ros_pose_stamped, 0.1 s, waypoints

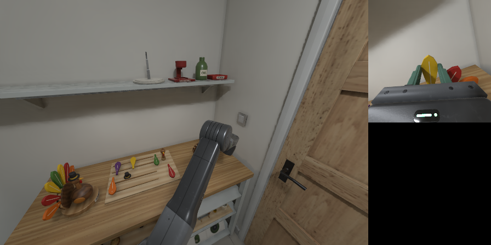R 633 -523 1082, 100 7 -1, 7 -93 -35, 41. Base. Camera -83 -38 1569, 84 -34 -42, -37 -93 0
pose: {position: {x: 0.6331, y: -0.5228, z: 1.0820}, orientation: {x: -0.702, y: 0.102, z: -0.689, w: 0.151}}
gripper: {position: 0.0408}
base: {forward: 0.0000, left: 0.0000, turn_left: 0.000}

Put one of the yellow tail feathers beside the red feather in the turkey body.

pose: {position: {x: 0.6328, y: -0.5185, z: 1.0733}, orientation: {x: -0.702, y: 0.101, z: -0.688, w: 0.153}}
gripper: {position: 0.0367}
base: {forward: 0.0000, left: 0.0002, turn_left: 0.000}
